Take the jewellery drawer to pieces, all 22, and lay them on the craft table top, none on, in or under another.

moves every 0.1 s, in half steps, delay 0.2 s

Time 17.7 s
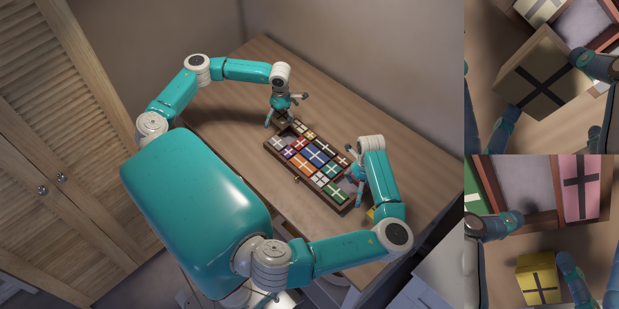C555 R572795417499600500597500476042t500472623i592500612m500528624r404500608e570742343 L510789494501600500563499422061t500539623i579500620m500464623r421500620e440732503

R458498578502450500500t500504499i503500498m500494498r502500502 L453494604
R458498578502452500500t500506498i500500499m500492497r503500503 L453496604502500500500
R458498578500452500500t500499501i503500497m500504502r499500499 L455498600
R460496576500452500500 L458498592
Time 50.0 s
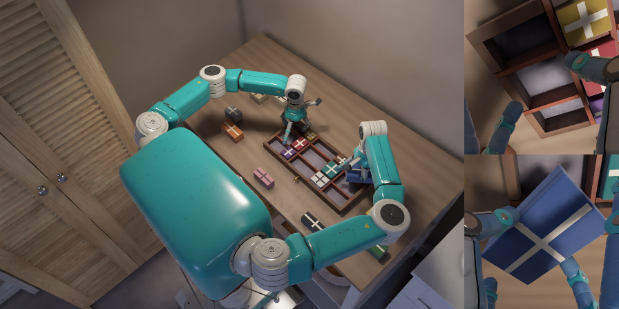C555 R578789422500600500509500600053t500467623i580500620m500533623r424500622e569734352 L524796480500600501584500446055t500534623i595500610m500466623r406500610e453739494

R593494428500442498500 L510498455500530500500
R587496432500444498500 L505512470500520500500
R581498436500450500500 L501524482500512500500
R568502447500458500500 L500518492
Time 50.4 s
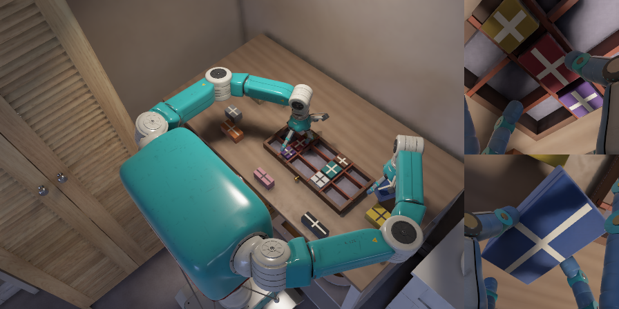C555 R599789406500600500467500594053t500467623i580500620m500533623r424500622e573732339 L527796469500600501566500425055t500534623i595500610m500466623r406500610e458739490

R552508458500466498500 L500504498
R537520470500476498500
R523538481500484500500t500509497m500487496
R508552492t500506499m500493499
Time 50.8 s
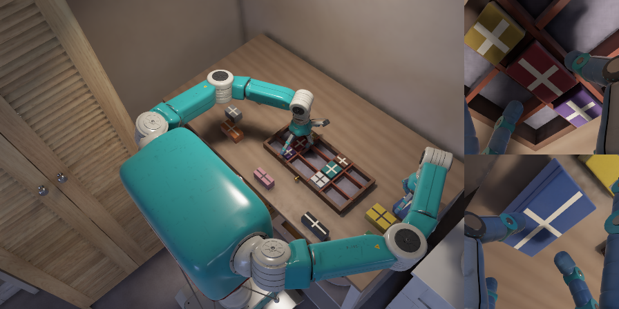C555 R613791395500600500441500580031t500477620i580500620m500521620r424500622e574732334 L527799467500600501563500423055t500534623i595500610m500466623r406500610e459741489

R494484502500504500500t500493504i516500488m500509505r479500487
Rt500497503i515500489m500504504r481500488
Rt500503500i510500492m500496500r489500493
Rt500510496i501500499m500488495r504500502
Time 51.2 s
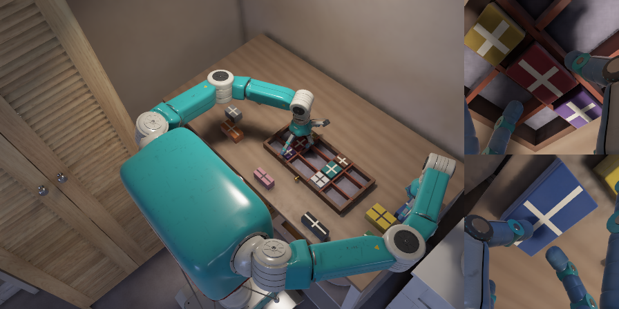C555 R615793395500600501438499579025t500479621i585500617m500517620r416500617e573735335 L528799467500600500564500423055t500534623i595500610m500466623r406500610e459741489

Rt500510497i496500503r505500504
R496500500t500489503i507500494m500515504r495500496 L498502498t500494500i502500498m500506500r498500498
R490508504t500477504m500527505r491500493 L498516498t500488500m500512500
R485516513500500498500t500475503i509500493m500529505r492500494 L498526496t500488500m500512500
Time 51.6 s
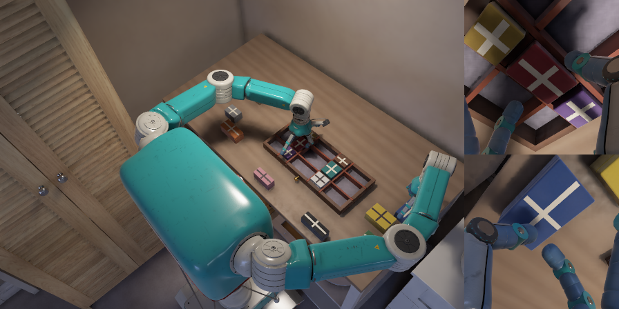C555 R614793395500600500439499579009t500487619i587500616m500509617r412500615e573734335 L527799467500600500564500423055t500534623i595500610m500466623r406500610e459741489

R473512525t500484501i503500497 L498520498t500488500m500512500
R460502536i502500498 Lt500493500m500505500
R448496548500498500500i501500499 Lt500496498i501500499m500508497r499500499
R441498557m500502500 Lt500492495i499500501m500515493r501500501
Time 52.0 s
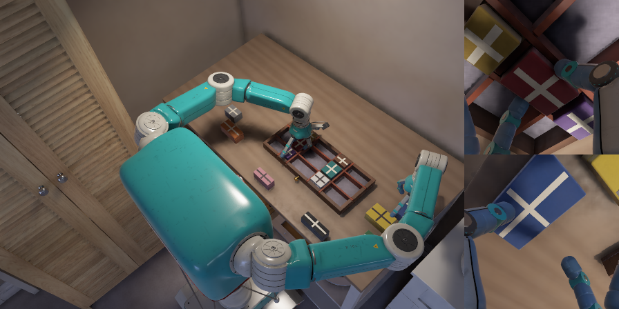C555 R610796399500600500439500579063t500461623i595500610m500537623r403500608e573736336 L527803467500600500564500423036t500523624i594500610m500474624r406500610e459743489

R437498561 Lt500489494i496500504m500519491r504500503
R435496561e490498543 L498498500i494500505m500517492r506500504
R437494559 L498486500t500487495i494500505m500518493r506500505
R437496559500498500500 L498470500i495500504r506500504
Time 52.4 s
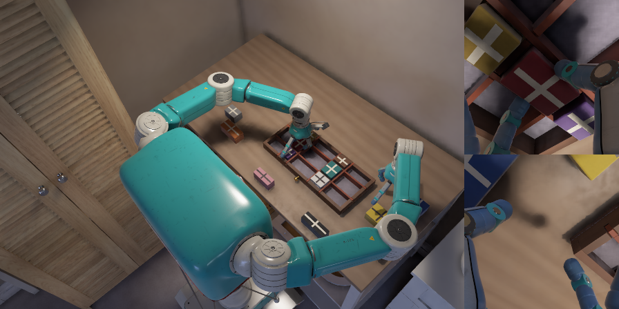C555 R597796412500600500438500578067t500460623i596500608m500540623r404500608e571737343 L527804467500600500564500423035t500524623i592500613m500476623r409500613e459743489

R439496559 L500452500r506500504
R439498557 L498442500
R437498559 L492446502i498500501r505500503
R437498559 L482460507
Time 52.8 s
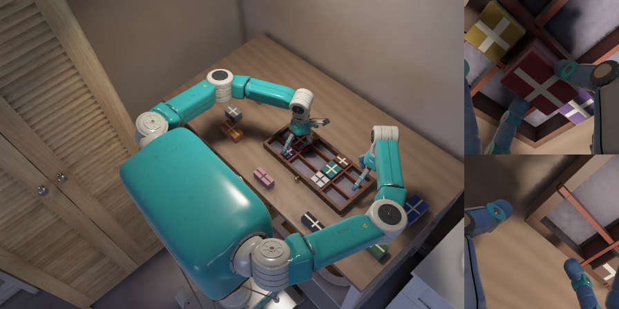C555 R584796425500600500437500578067t500460623i596500608m500540623r404500608e568737353 L527797467500600500564500423035t500523623i586500617m500475623r416500618e459740489

R442498555 L469476513r504500502
R448496546500498500500 L451486524
R456494538 L430494535
R465500530 L416498544r502500501
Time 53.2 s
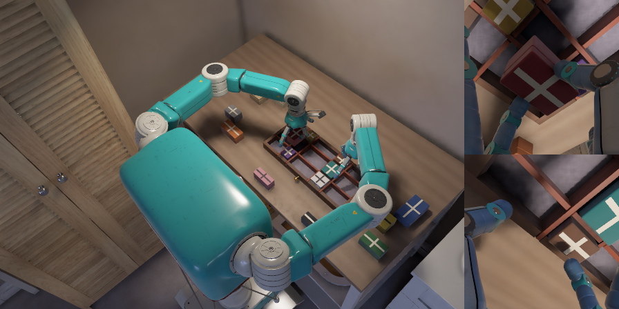C555 R571796438500600500437500578067t500460623i596500608m500540623r404500608e562738365 L522790470500600501564500423035t500523623i581500620m500475623r420500620e456736493

R477514519 L410498548
R486522511e489506513 L408496548
R494514504 L412496546
L420498542
